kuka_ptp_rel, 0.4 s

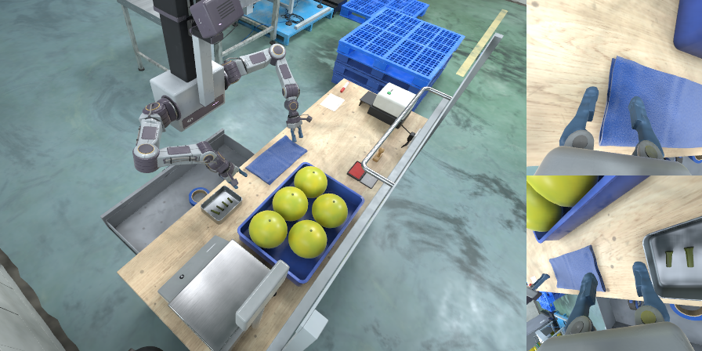R joints 103 50 73 118 48 6 -16, 413 -125 1016, 36 42 -83, -4 -88 -47, 51. L joints 123 69 33 111 33 8 -57, 424 331 955, 50 -16 -85, -7 -99 14, 44. Torso joints 548. Base. Camera 928 -728 2069, -34 52 -79, 78 62 7

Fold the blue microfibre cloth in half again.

L: PTP_REL {A1 -6.56, A2 -3.42, A3 -0.32, A4 -0.63, A5 -6.83, A6 3.52, A7 0.80}
L: GRIP(32.9)
